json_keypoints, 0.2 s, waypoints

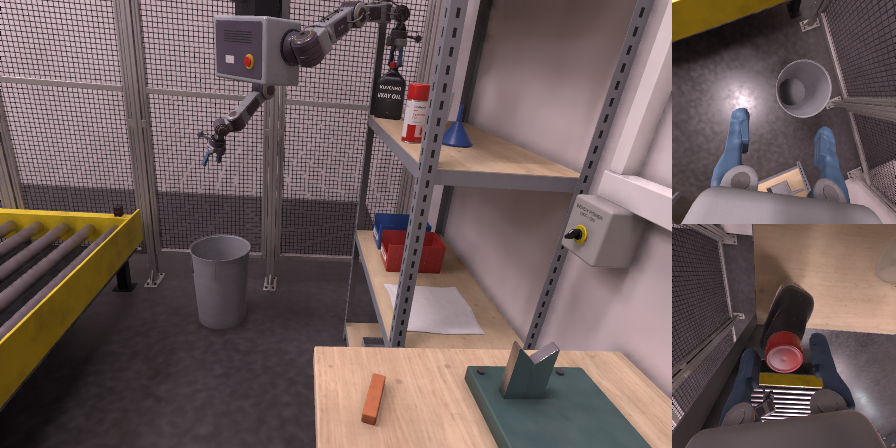R 514 -247 1454, 0 0 -100, -40 -92 0, 55. L 8 333 970, -8 37 -93, 98 20 0, 72. Base. Camera -973 -1262 1468, 71 59 -39, 67 -74 8
{"right": {"points": [514.3, -247.1, 1574.3, 529.6, -212.9, 1454.3, 499.4, -281.6, 1454.3]}, "left": {"points": [17.3, 289.0, 1081.4, 53.2, 342.4, 970.1, -37.0, 324.4, 970.4]}, "base": [0.0, 0.0, 0.000]}

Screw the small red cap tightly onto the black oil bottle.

{"right": {"points": [512.9, -245.6, 1574.3, 512.5, -208.3, 1454.2, 513.8, -283.3, 1454.3]}, "left": {"points": [18.2, 290.0, 1081.9, 54.2, 343.5, 970.8, -36.0, 325.5, 971.0]}, "base": [0.1, 0.3, 0.001]}
